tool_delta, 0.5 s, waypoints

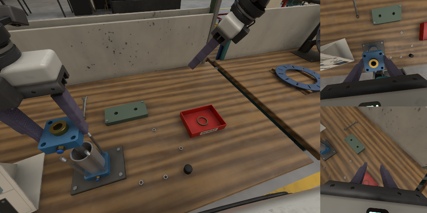R 126 234 426, -42 87 27, 55 0 83, 50. L -211 250 152, 0 100 0, 96 0 28, 72. Base. Camera 493, 0 74 67, 100 0 0

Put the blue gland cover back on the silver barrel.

R500500500501500500500 L500501530500499499484 B499500500
